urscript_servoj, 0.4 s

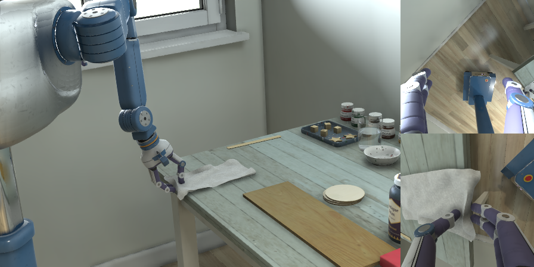R joints 102 -18 115 -143 -30 29, 422 -224 8, 27 -29 -92, -65 65 -39, 18, tips 0 -21 146, 12 14 147, -12 13 147. L joints 128 0 67 0 -60 90, 658 225 307, 0 0 -100, 0 -100 0, 126, tips 0 75 145, 12 -74 147, -12 -74 147. Torso joints 808. Camera -1117 -874 759, 88 32 -34, 31 -95 -8
servoj([1.7838, -0.3223, 2.0055, -2.4888, -0.5190, 0.4981]) # right
rq_move(219) # right
set_thumb([0.000, -0.021, 0.146]) # right
set_index([0.012, 0.014, 0.147]) # right
set_middle([-0.012, 0.013, 0.147]) # right
servoj([2.2307, -0.0003, 1.1745, -0.0016, -1.0395, 1.5728]) # left
rq_move(0) # left
set_thumb([0.000, 0.075, 0.145]) # left
set_index([0.012, -0.074, 0.147]) # left
set_middle([-0.012, -0.074, 0.147]) # left
set_torso([0.808])

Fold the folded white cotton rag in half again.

servoj([1.7802, -0.3180, 2.0018, -2.4899, -0.5163, 0.4939]) # right
rq_move(255) # right
set_thumb([0.000, -0.020, 0.145]) # right
set_index([0.012, 0.007, 0.147]) # right
set_middle([-0.012, 0.003, 0.147]) # right
servoj([2.2292, -0.0007, 1.1711, -0.0015, -1.0416, 1.5732]) # left
